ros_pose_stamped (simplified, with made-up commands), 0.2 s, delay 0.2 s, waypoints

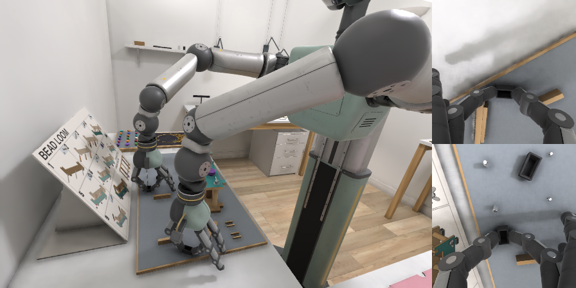R 631 -178 30, -1 0 -100, -98 19 1, 10, tips 0 -15 144, 23 81 144, 0 12 146, -23 83 143. L 584 111 28, 0 0 -100, 75 -66 1, 20, tips 0 20 145, 23 -89 140, 0 -17 146, -23 -83 143. Camera 720 466 456, -43 -82 -37, -90 43 9
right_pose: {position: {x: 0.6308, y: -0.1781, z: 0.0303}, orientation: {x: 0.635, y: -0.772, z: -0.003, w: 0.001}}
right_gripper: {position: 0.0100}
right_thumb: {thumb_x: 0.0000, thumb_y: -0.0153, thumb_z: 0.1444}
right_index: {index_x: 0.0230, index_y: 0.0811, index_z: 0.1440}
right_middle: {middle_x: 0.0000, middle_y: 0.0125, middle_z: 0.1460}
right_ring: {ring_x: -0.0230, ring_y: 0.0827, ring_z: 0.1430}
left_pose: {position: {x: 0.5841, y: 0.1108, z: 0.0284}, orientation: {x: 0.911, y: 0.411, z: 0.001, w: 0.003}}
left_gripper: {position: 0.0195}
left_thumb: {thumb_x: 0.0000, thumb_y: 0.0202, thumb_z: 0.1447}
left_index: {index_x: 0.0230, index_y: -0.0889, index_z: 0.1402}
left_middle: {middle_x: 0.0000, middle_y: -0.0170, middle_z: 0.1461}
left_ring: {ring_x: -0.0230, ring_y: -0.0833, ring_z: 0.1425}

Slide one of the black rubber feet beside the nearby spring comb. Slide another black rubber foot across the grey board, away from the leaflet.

right_pose: {position: {x: 0.6159, y: -0.1961, z: 0.0296}, orientation: {x: 0.675, y: -0.738, z: -0.004, w: 0.001}}
right_gripper: {position: 0.0000}
right_thumb: {thumb_x: 0.0000, thumb_y: -0.0104, thumb_z: 0.1423}
right_index: {index_x: 0.0230, index_y: 0.0798, index_z: 0.1446}
right_middle: {middle_x: 0.0000, middle_y: 0.0044, middle_z: 0.1430}
right_ring: {ring_x: -0.0230, ring_y: 0.0802, ring_z: 0.1437}
left_pose: {position: {x: 0.5802, y: 0.1086, z: 0.0283}, orientation: {x: 0.955, y: 0.296, z: 0.000, w: 0.002}}
left_gripper: {position: 0.0046}
left_thumb: {thumb_x: 0.0000, thumb_y: 0.0181, thumb_z: 0.1436}
left_index: {index_x: 0.0230, index_y: -0.0947, index_z: 0.1356}
left_middle: {middle_x: 0.0000, middle_y: -0.0133, middle_z: 0.1445}
left_ring: {ring_x: -0.0230, ring_y: -0.0883, ring_z: 0.1397}
